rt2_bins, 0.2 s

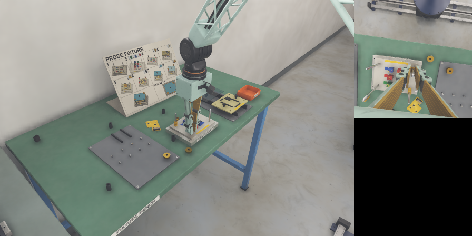R 807 -133 69, 0 0 -100, -1 100 0, 14. Base. Camera 277 534 710, 55 -60 -57, -73 -68 1

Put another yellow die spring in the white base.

0 128 128 125 128 128 128 241 128 128 128
